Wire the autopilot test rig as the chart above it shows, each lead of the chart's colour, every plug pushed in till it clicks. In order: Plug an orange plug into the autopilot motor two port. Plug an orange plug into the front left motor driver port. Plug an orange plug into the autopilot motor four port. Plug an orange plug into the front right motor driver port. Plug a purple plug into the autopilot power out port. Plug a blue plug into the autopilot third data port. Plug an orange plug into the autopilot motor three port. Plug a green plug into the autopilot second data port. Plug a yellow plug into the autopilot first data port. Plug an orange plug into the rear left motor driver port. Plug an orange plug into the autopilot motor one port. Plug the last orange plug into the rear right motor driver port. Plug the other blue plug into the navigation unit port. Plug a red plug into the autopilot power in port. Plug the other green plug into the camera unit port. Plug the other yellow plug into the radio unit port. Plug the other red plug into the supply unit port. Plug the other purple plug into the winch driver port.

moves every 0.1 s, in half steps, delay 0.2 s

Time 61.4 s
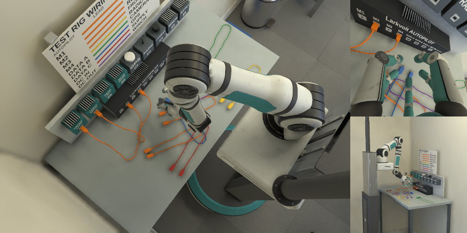C573 R503792361456566561589523540052t500466647i532490647m520528647r480528647l468490647e510653328

R516528521
R508514511
hold
hold
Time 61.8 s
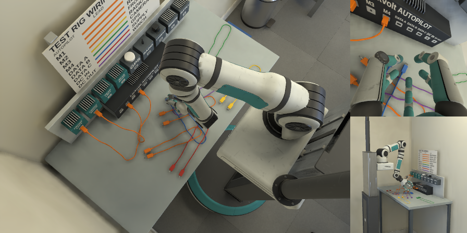C573 R509800367458566562590523536052t500466647i532490647m520528647r480528647l468490647e509661335

R501508507
R501518516
R498524521
R498528521
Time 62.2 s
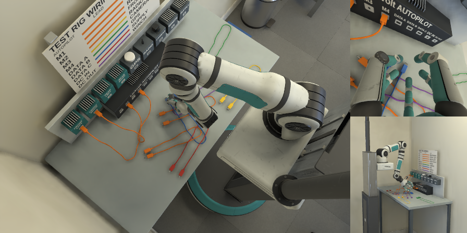C573 R509801368458566562590523536052t500466647i532490647m520528647r480528647l468490647e509663337

R501530516
R502528510
R502520505
R504514502t500502500i498500500m499498500r501498500l503501500
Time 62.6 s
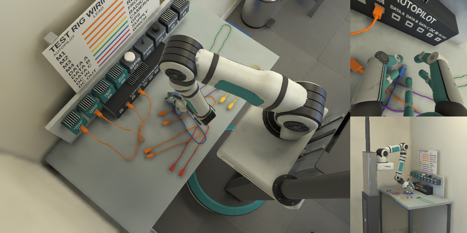C573 R508808372458566562590523536052t500466647i532490647m520528647r480528647l468490647e509669342

R503508499t500506500i495501500m497495500r503495500l506502500
R502508501t500509500i492503500m495493500r504493500l509503500
R501508503502500501500t500511500i490504500m494491500r504491501l511504500
R501506503t500506500i490504500m494491500r504490500l506503499
